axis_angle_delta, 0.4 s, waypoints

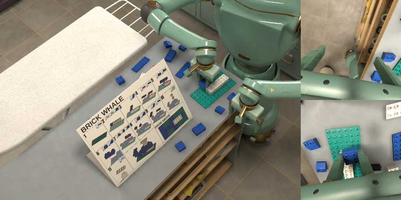R 472 -54 921, -1 -1 -100, -16 -99 1, 30. L 554 165 915, -1 1 -100, -20 -98 0, 110. Base. Camera 1298 337 2179, -42 -36 -83, -54 84 -8

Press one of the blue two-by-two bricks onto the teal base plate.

right position: 1.3 1.5 -3.7; rotation: 0.05 -0.05 -1.00 7.5; gripper: 0.0
left position: 0.0 0.0 0.0
base: 0.0 0.0 0.0
